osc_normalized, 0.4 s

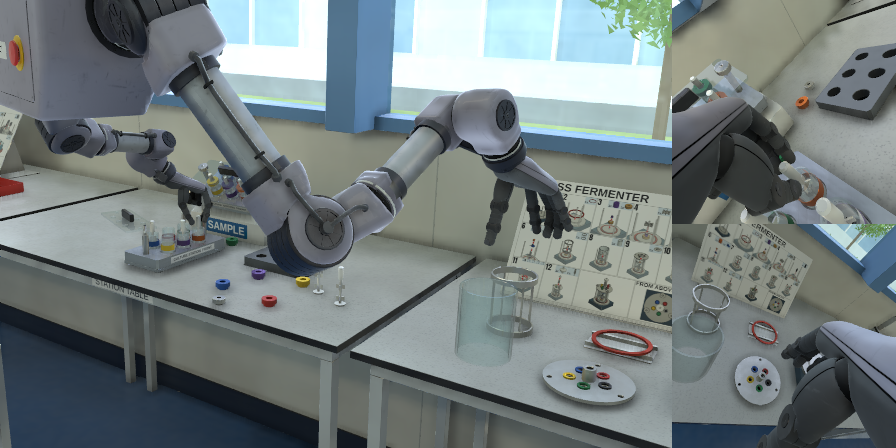R 551 -419 1104, 0 0 -100, 100 -9 0, 96, tips 15 -12 123, 26 105 124, 5 106 125, -16 106 122, -40 102 103. L 501 585 902, 13 -6 -99, -98 12 -13, 15, tips 15 -30 124, 22 -63 126, 5 -59 123, -12 -42 57, -28 -40 52. Base. Camera -370 -1117 1425, 60 76 -27, 79 -61 3

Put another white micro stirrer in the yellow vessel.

[0.000, 0.000, 0.000, 0.000, 0.000, 0.000, -1.00, 0.000, 0.000, 0.000, 0.000, 0.000, 0.000, 0.000, 0.000, 0.000, 0.000, 0.000, 0.000, 0.000, 0.000, 0.000, 0.000, 0.000, 0.000, 0.000, 0.000, 0.000, 0.50, 0.000, -0.008, 0.000, -0.002, 0.002, -0.006, 0.000, -0.012, 0.000, 0.003, 0.007, 0.031, 0.004, 0.005, 0.025, 0.000, 0.000, 0.000]
